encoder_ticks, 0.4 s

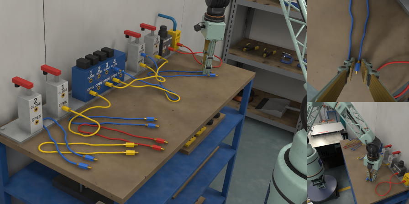R joints 42 46 94 0 40 100, 652 -556 25, 0 0 -100, 62 -78 0, 23. Torso joints 128. Base. Camera -28 1145 823, 42 -77 -48, -85 -52 9
2524,2570,3121,2048,2499,3183,23,128,0,0,2048

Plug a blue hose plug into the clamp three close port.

2525,2569,3123,2049,2498,3181,0,128,0,0,2048
